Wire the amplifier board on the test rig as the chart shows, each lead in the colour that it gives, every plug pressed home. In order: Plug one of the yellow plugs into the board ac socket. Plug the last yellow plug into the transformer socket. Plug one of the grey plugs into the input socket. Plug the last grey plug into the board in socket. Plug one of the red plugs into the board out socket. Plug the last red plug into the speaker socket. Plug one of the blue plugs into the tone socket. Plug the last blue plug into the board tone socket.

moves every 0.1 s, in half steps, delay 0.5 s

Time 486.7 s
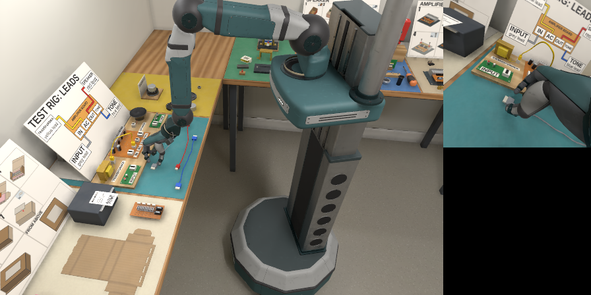C544 R424720463491596474406500534017t515525624i515569625m507544574e471583470

hold
Ri500495500
Rt500504500i500495500
Ri500495500
Rt500503500i500495500
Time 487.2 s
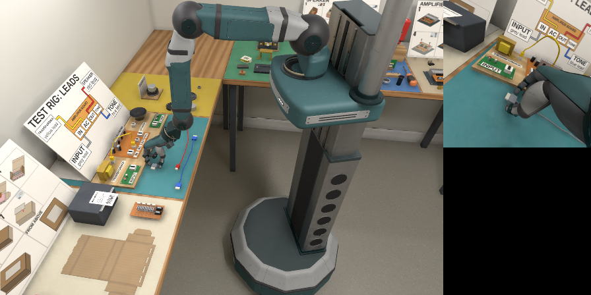C544 R424723463491596474406500534017t515525624i515569625m507544574e471586470

Rt500501499i500498499
Rm500500498
R500502500498502501500
R500502500491512504500t500501500m500500498
R500500500481522507500
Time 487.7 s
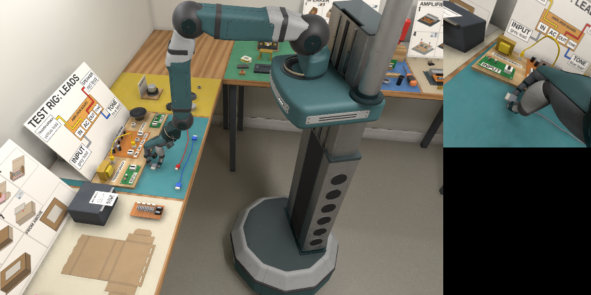C544 R424723463491596474406500534008t515530624i515563626m507544574e471586470

R502500501476526512500
R502502501475528514500m500500499
R502504499475526516500
R502504501475524516500t500502500
R504504501476522518500
